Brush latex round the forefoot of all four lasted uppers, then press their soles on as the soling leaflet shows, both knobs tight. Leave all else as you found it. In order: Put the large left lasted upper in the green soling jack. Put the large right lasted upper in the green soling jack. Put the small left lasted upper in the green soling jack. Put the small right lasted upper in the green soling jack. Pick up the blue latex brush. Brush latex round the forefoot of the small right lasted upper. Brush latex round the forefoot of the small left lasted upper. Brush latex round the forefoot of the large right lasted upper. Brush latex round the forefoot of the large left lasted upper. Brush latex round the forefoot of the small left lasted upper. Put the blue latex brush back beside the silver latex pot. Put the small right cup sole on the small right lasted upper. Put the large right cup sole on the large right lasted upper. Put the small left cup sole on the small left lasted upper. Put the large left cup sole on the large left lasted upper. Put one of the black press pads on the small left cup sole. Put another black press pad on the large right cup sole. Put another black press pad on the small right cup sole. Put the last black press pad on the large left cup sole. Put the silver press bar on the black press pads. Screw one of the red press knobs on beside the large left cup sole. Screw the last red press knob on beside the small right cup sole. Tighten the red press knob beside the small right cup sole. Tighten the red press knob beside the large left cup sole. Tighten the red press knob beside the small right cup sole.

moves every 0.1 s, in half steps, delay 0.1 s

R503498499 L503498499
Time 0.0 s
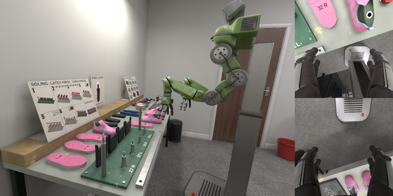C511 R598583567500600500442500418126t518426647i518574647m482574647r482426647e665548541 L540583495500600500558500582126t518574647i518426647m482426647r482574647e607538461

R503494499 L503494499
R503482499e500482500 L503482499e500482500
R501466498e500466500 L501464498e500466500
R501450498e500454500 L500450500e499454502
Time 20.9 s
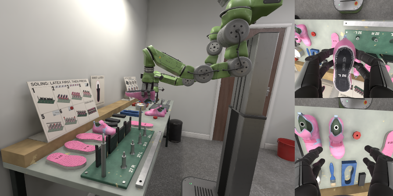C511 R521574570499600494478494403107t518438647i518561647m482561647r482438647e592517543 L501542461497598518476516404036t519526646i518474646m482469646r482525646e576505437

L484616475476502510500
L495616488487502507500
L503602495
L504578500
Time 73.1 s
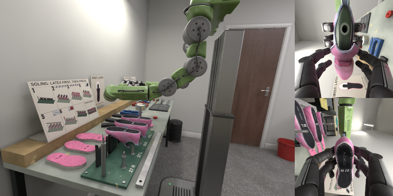C511 R482535492464501407498400499032t519478646i518525646m482528646r482477646e576520525 L468535495524500597500600500070t518541646i518455646m482455646r482546646e529521429

R501496498503500499500 L487498440i500495500m500495500r500505500
R488498493512498495500 L481498414
R471498486525498491500 L477502398495500502500r500499500
R460498478538498489500 L477508389476500505500
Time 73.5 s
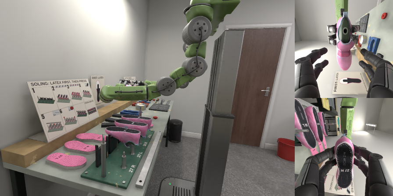C511 R479535491465511407495401491032t519477646i518525646m482528646r482477646e574519526 L465535479524502597500600498083t518550646i518450646m482449646r482551646e525519424

R459496470549498486500 L478514387457502511500
R475496463554496484500 L481516391447502514500
R497494457554496484500 L482518396441500515500
R534496450553498486500 L485520400438500516500e484450480
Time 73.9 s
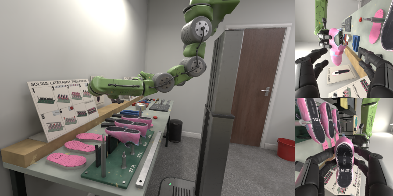C511 R473536484471546416485411456032t519477646i518525646m482528646r482477646e568514525 L460540457522535591492594466084t518550646i518450646m482449646r482550646e521513418

R563496448553498486500 L485520400437502515500e485444485
R569496449553496486500 L487520399437502515500e490452490
R554500452553496486500 L486522401437500515500e494474494
R530498455553496486500 L483522403437500515500e498488499
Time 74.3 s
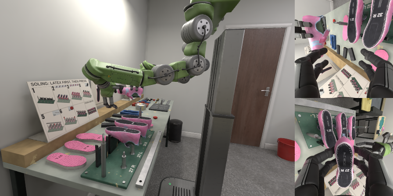C511 R485537474478577440479436426032t519478646i518525646m482528646r482477646e572508521 L457545435516572568483570431084t518550646i518450646m482449646r482550646e520504415

R515502456553496486500 L480522404437500515500e501498503
R508500456554496489500e442476456 L482524405437500515500e503508506
R509500455554496489500e441476446 L485524404438500516500e507514508
R511498456551496490500 L488522411442502514500e509520512
